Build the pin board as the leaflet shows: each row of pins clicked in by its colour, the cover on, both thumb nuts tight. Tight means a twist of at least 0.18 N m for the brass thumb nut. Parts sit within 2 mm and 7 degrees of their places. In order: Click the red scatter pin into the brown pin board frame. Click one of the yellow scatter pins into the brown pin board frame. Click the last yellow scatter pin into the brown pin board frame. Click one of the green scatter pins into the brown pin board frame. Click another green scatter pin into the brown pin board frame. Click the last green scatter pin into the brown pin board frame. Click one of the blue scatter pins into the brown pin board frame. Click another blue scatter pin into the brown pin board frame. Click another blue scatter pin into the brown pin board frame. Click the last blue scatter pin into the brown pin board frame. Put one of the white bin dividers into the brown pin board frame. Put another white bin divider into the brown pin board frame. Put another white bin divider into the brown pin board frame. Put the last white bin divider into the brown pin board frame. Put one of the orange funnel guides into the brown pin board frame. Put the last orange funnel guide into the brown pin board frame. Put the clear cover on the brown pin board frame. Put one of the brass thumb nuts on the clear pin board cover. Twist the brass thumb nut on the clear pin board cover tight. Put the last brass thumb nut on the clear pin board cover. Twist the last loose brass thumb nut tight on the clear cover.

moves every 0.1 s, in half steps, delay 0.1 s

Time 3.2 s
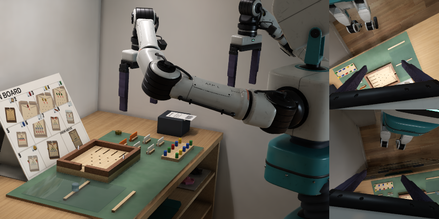C516 R575609708502600499437500422128e625575753 L489619658500600500436500423128e504580588

hold
B500500502
B500500509
B500500518
B500500528
R498500499 L500500497 B500500536
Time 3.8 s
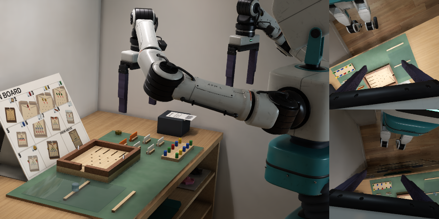C516 R572609706502600499440500420128e622575753 L489619653500600500439500421128e505580585

B500500544
B500500551
B500500558
L500500497 B500500564
B500500570
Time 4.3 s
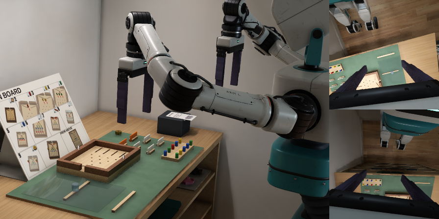C516 R559609694502600499457500410128e600575750 L487619626499600500455500410128e515580564

R500500497 B500500574
B500500577
B500500579
B500500580
B500500581
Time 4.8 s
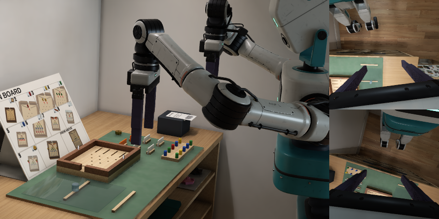C516 R544609671503600500484500401128e568575737 L495619585499600500483500401128e539580535

B500500580
B500500578
B500500575
B500500572
B500500567
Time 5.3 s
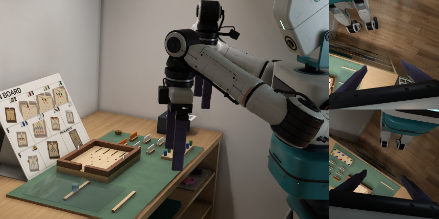C516 R536609645503600501514500401128e539575715 L515619548499600500513500401128e572580513

B500500561
B500500554
R499500502 L499500502 B500500547
B500500540
B500500532
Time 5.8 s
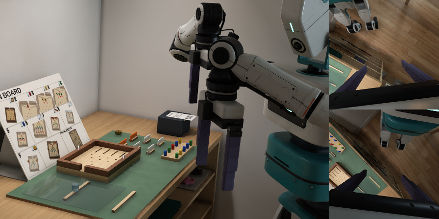C516 R535609625502600501535500406128e523575693 L535619526499600500534500406128e600580504

L499500502 B500500523
R500500503 B500500513
B501500503
L499500502 B508500491
B520500476
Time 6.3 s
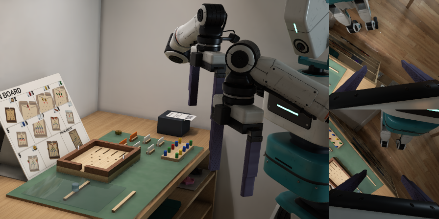C516 R535609620502600501540500408128e518575685 L540619521499600500539500408128e609580502

L494502501 B534499460
R494502501 B545498446
L493502503 B552497437
R498500503 B556496433
B557496432
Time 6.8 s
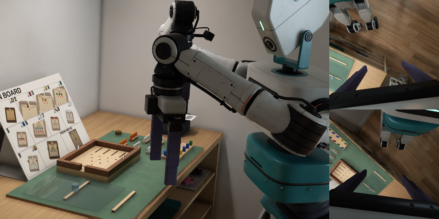C516 R514609631502600501522500403128e510575696 L500619533500600500521500402128e570580501

B554497435
B548498442
B539498453
B527499467
L504498498 B513499484
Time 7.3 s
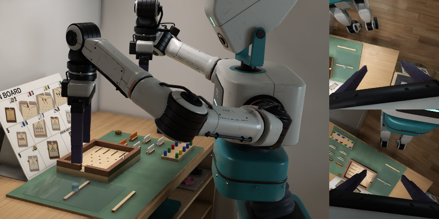C516 R491609649503600500501500400128e502575714 L456619555500600500500500400128e515580510

R504498495 L506496495
hold
R501500498
hold
hold
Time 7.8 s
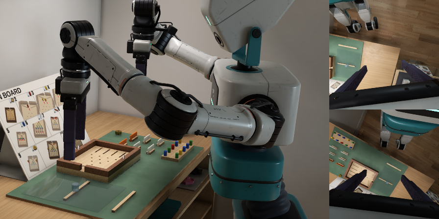C516 R490609650502600500499500400128e501575716 L454619557500600500498500400128e509580512

hold
R502502504500504500460
R508512523500520497460e521490532 L504500498
R517526545499536494460e541482559 L509500494e511492491
R528540567499544492500e563486583 L516498492e516490485
R532552582497546490460e574504593 L520500490e517494483
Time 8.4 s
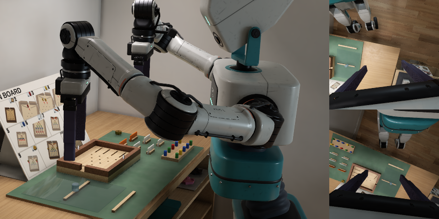C516 R491612654504600499485500401107e505573723 L455619556500600500498500400128e510580511

R534556586495546489460e574528593 L523500485e524490480
R535556585495546489460 L528500481e528486478
R535556582495546489460 L531500481e536486474
R532556582494544491477 L532500479e535488476
R530556581494544491500 L532498479
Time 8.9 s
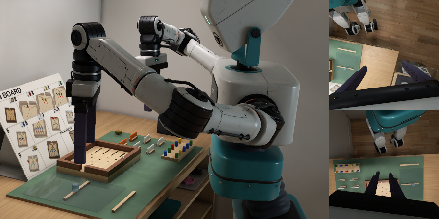C516 R501627677512599491444499417023e526581747 L462619552499600500498500400128e517577505

R529554583493546493500 L531498478
R531552584493546493500 L531500478
R532554585493544493500 L532498479
R529554586492544494500 L531498481
R528554584492546497500 L530500479
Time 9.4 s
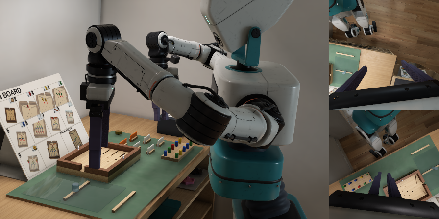C516 R509642700512597478414499448021e557595760 L471618546499600500498500400128e525578499

R527554582492546497500 L529502477
R527554582492546497500 L531502478
R523554584491544499500 L530500479
R522554585491546499500e584514477 L528500481
R522554582490546500500e568516475 L525502483
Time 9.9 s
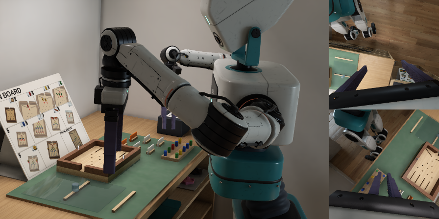C516 R516657723503594465401499489021e588600758 L479618541499600500498500400128e532581494

R518552575492544501500 L521502485
R512548551497546500500 L517500490
R504542525500544500500 L514500491
R500526510502526501500 L511498491
R500512503 L507500493
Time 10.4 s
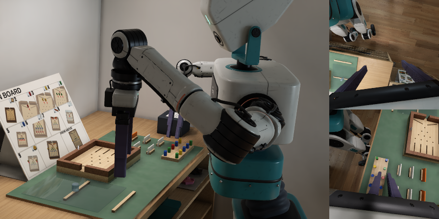C516 R520671739486591461405500532021e603603752 L484619537499600500498500400128e537583491

R500504500
hold
hold
R503512502
R506522505
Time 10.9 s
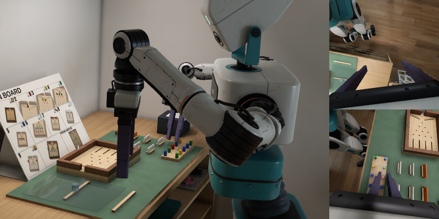C516 R520673739485591462406499535021e604603751 L485619536499600500498500400128e538583491

R505526504
R502524501
R501518498501500498500
R500510500
R500504500
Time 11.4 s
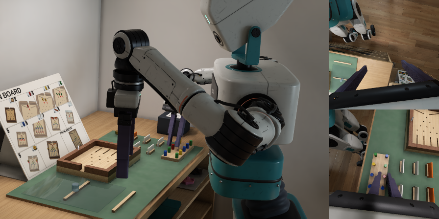C516 R521679740486592463406500535021e603602752 L485619536500600500498500400128e538583491

hold
R500500500500500500479
R500500500
hold
hold
hold
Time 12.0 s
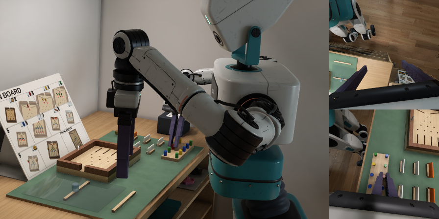C516 R521679740486592463406500535011e603602752 L485619536500600500498500400128e538583491

hold
R500496500e504510498
R500472500
R498446496
R477434481
R454438462
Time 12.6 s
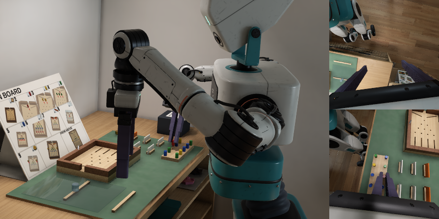C516 R521673740485592463406499535010e604603751 L485619536500600500498500400128e538584491

R431462448 L500500500
R419488439
R414500431
R414500428
R414500428
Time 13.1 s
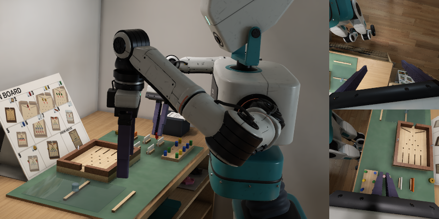C516 R502664725487592463406500535010e586600758 L486618536500600500498500400128e538584491

R414500428
R414500428
R414500428
R414500431
R413500432e399488476 Le500500500
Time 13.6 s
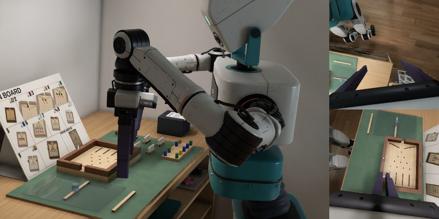C516 R479664705487592463406500535010e556598760 L486618536499600500498500400128e538584491

R413500432e399486469
R412502434e400492460
R420516437e412500458
R431530448e430502460
R461540469e460512476
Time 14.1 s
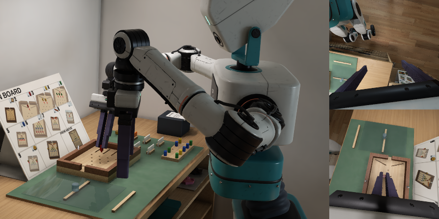C516 R456666686487592463406501535010e528596750 L485618536499600500498500400128e538583491

R485542489e489516492
R497528500
R500514503
hold
hold
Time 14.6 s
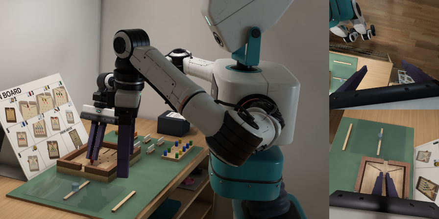C516 R451674682486592463406500535010e522599746 L486618536499600500498500400128e538584491

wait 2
R500502500
R499506502
R499510502
R500514500
R500518500
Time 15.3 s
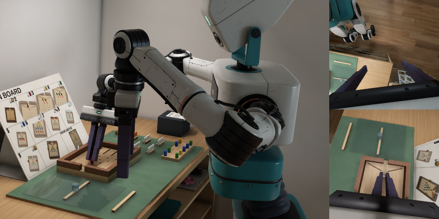C516 R451675682486592462406500535010e522599746 L486618536500600500498500400128e538584491

R500524500
R500522500
R500516500
R500508500
R500502500
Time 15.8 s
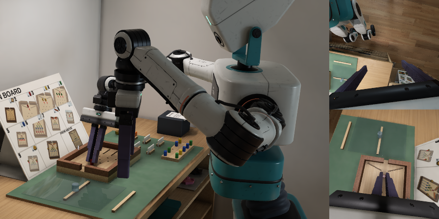C516 R451676682485591462406499535010e522600746 L486618536499600500498500400128e538584491

R500500500
hold
hold
hold
R500498500
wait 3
R500496500
hold
hold
R500506500
R500512500
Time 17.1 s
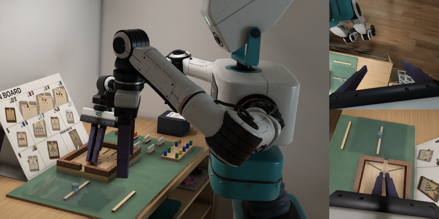C516 R451676682486592463406500535010e522600746 L485618536500600500498500400128e538584491

R500514500
hold
R500506500
R500500500
R500498500
hold
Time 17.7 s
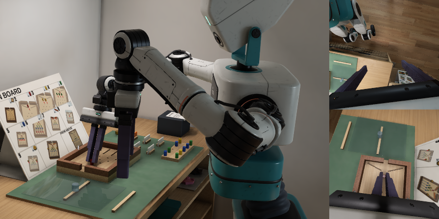C516 R451676682486592463406500535010e522600746 L486619536500600500498500400128e538584491

hold
R500496500
hold
hold
R500496500499500502514
R500496500499500502510
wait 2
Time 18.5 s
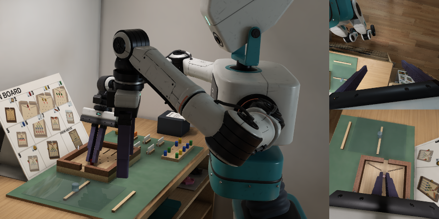C516 R451676682485591462406499535012e523600747 L485618536500600500498500400128e538584491

hold
hold
R502488501
R506460502
R528448513
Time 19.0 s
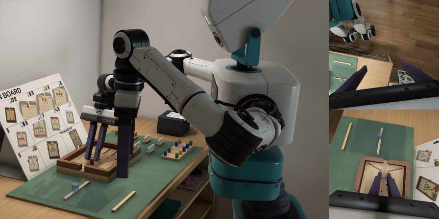C516 R451673682485591462406499535020e523599747 L485618536500600500498500400128e538584491

R563464533
R587482550
R597494558
R598500559
R599502557
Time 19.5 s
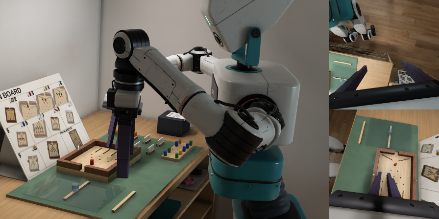C516 R471666693484591462407498536020e542598756 L486618536500600500498500400128e538584491

R599502554
R599502554
R598502556e621508496
R597502558e619514485
R598502556500500497500e621516476
